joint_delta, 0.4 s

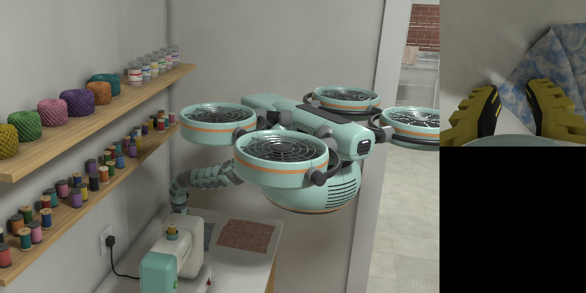R joints -65 16 21 4 21 -23 62, 623 162 20, 10 -10 -99, -61 -79 2, 30. Torso joints 673. Camera -1078 975 1109, 80 -48 -35, -50 -86 2

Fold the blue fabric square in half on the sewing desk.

R526509483488469513494498
